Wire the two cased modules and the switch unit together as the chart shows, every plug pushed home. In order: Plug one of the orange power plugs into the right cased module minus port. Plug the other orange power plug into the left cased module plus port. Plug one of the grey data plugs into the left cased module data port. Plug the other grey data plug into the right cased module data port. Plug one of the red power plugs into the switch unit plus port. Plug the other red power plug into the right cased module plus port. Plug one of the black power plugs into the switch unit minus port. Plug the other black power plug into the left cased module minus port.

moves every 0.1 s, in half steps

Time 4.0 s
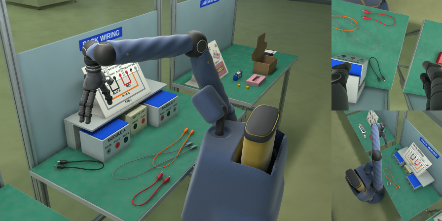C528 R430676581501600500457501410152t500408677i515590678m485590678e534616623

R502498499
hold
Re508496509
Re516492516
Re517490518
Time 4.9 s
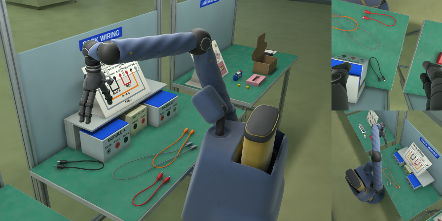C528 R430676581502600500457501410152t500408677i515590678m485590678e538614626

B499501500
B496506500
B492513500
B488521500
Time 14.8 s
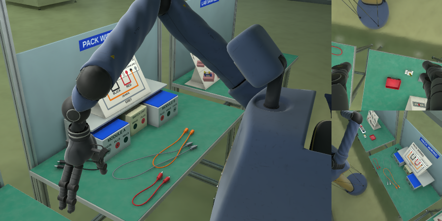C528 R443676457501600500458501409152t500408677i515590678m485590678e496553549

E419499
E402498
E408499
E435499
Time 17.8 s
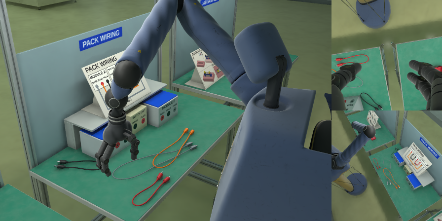C528 R461694512499600501427500432102t500433677i515557678m485557678e514562597

R539532604503522499500t500509500i500495500m500495500e553526582
R536534606503522499500t500509500i500496500m500496500e556530581
R535538611504524500500t500510500e562536583
R540536614504524500500t500501500i500497500m500497500e569536582
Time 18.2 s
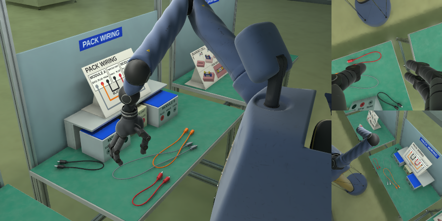C528 R469701536499600503417500445086t500443677i515552678m485552678e526568615

R544536616504524500500t500508500i500490500m500490500e576538582
R542536615503522502500t500503500i500499500m500499500e578540579
R538540617504522500500t500508500i500495500m500495500e578546576
R536538614504524500500t500500499i500504500m500504500e579546570
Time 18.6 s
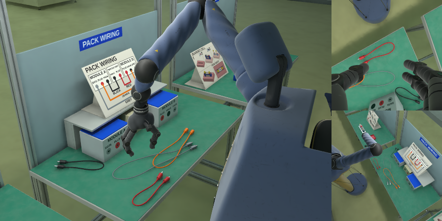C528 R478710561498600504409500459076t500449677i515547678m485547678e543576631

R537536612504524500500t500499500e583546563
R537534612504524500500e585546560
R539534613504524500500e586548555
R539532613504524500500e589548550
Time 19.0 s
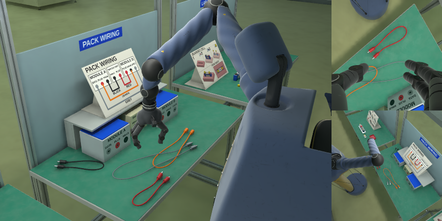C528 R485718585499600506403501476080t500448677i515550678m485550678e561586644

R540528614504524500500e592548545
R542530615504522500500e593550540
R541534617504522500500e588552536
R539536616504524500500e583552532
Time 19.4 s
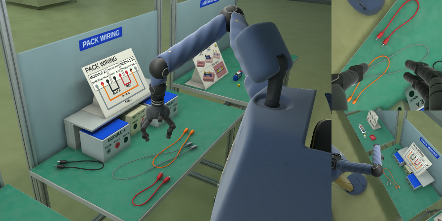C528 R494725609500600507400501492080t500448677i515550678m485550678e580596652

R538536617504524500500e578552527
R538534617504524500500
R540534618506524499500e580576523
R540532618506524499500e575576520
